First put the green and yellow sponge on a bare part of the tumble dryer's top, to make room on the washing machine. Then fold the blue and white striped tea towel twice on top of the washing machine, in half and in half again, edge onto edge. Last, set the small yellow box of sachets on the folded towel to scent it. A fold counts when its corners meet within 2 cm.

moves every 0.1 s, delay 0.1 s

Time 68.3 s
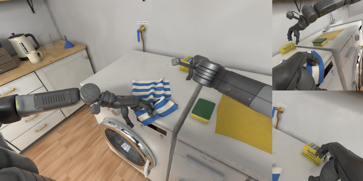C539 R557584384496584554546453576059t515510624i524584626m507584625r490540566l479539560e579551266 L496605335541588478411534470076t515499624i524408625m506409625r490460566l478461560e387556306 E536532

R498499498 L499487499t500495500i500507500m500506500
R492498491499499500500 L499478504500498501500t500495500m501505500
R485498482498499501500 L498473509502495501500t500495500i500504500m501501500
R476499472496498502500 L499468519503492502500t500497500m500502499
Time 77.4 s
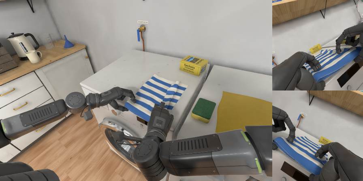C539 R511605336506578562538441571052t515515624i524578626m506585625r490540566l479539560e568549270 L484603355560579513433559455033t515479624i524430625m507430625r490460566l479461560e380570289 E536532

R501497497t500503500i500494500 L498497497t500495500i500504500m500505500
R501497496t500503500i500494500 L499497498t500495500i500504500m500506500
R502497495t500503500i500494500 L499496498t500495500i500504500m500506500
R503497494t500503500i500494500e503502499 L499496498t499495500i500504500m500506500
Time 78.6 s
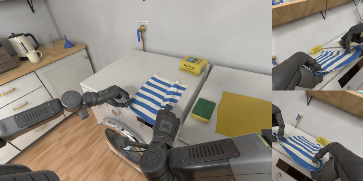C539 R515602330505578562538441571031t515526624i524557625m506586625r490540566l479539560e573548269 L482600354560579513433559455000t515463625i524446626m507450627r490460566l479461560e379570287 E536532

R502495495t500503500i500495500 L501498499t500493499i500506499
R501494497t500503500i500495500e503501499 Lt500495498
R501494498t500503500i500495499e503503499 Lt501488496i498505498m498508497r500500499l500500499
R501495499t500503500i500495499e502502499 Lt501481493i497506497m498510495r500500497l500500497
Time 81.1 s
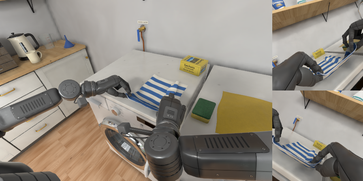C539 R518589331506578562538441571000t511548622i525548625m506577624r490540562l479539556e581549265 L484589356560579513433559455000t515461626i523450625m508451627r490457556l478458551e379565290 E536532

Rr500501497l500500498
Rl500500498 L501499499
R500504498r500501498l500501498e497498501 L500502498
R500514496r500501498e495495502 L499508497
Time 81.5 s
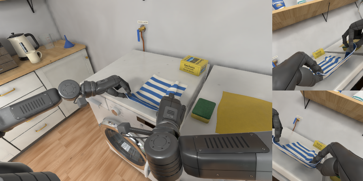C539 R518589331506578562538441571000t510551621i525548625m506577624r490540559l479539553e581549265 L484589356560579513433559455000t515461626i523450625m508451627r490457556l478458551e379565290 E536532

R499521495m500499500l500501499e491494504 L498513496
R499523495r500501499l500501499e489495505 L498514496
R499519495t506505498i496493497m500498500l500501500e491496504 L499511497
R500512496t505494501i498502500m500495501r500499502l501499503e493497503 L499507498
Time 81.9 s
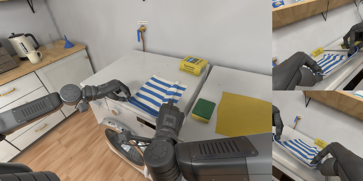C539 R517597330505578562538441571000t510552621i525548625m506576624r490541557l478541552e578548267 L483594355560579513433559455000t515461626i523450625m508451627r490457556l478458551e379567289 E536532

R500506497t505482503i499511501m500491501r500499506l501498507e495498502 L500504498
Rt505478504i499515501m500490501l500499505
Rt505480503i499514500r500500504l500499503
Rt502489501i500508499l500500502
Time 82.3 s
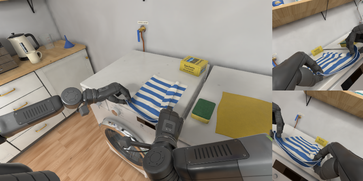C539 R517601329506578562538441571010t514538623i524557626m506567625r490540562l479539557e576547268 L483597355560579514433559455000t515461626i523450625m508451627r490457556l478458551e379568289 E536532

Rt501490502i500502500r500500502
Rt500499500r500500502l500500502
Rt499502500
Rr500500502
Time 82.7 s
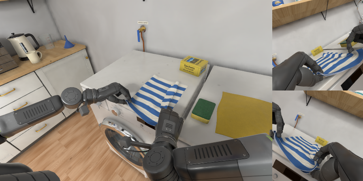C539 R517601329506578562538441571023t516527625i524565625m506564625r490540564l478539559e576547268 L483597355560579513433559455000t515461626i523450625m508451627r490457556l478458551e379568289 E536532

hold
hold
hold
R500501499t500495500i500506500m500506500
R500502498t500489500i500511500m500511500
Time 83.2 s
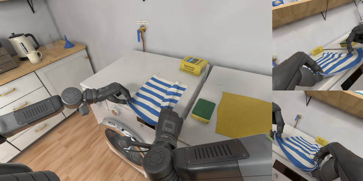C539 R517601329506578562538441571020t515529624i524564626m506564625r490540566l478539560e576547268 L483597355560579513433559455000t515461626i523450625m508451627r490457556l478458551e379568289 E536532

R500501499
R500499501
R498499504
R495498506
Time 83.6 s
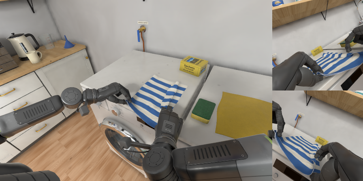C539 R517602330506578562538441571041t515519624i524575626m506575625r490540566l478539560e576548268 L483597355560579513433559455000t515461626i523450625m508451627r490457556l478458551e379568289 E536532

R491499509
R488501510t500504500i500497500m500497500e488507505
R487504509t500506500i500494500m500495500
R489505506
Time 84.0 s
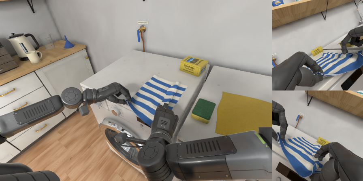C539 R513602334506578562538441571041t515519624i524574626m506574625r490540566l478539560e572549269 L483597355560579513433559455000t515461626i523450625m508451627r490457556l478458551e379568289 E536532

R494504502t500505500i500494500m500495500
R498502498t500504500i500494500m500495500
R503499494t500504500i500494500m500495500
R505497492t500504500i500494500m500495500
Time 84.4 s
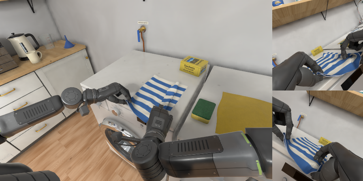C539 R510604335506578562538441571027t515526624i524567626m506568625r490540566l478539560e569551270 L483597355560579513433559455000t515461626i523450625m508451627r490457556l478458551e379568289 E536532

R506497491t500505500i500494500m500495500
R506497491t500505500i500494500m500495500
R506497492t500505500i500494500m500495500
R506496493t500505500i500494500m500495500
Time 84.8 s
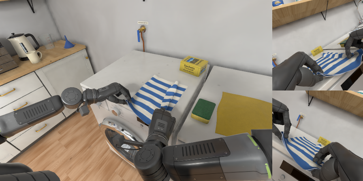C539 R512603332505578562538441571015t515531625i524559626m506562625r490540566l478539560e572550270 L483597355560579513433559455000t515461626i523450625m508451627r490457556l478458551e379568289 E536532

R504496494t500505500i500493500m500495500
R503496495t500505500i500493499m500495500
R501495496t500505500i500493498m500495500
R500495497t500505500m500494500
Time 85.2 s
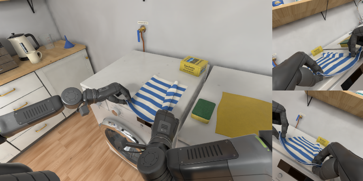C539 R514602330506578562538441571002t515537625i524551626m506556626r490540566l478539560e573549269 L483597355560579513433559455000t515461626i523450625m508451627r490457556l478458551e379568289 E536532

R501495498t500506500m500494500e502501500
R501495499t500508499m500494499e502502500
R501496500t500507499i499499500m500498499
R501496500t501512496i497495499m499495497r500500499l501500499
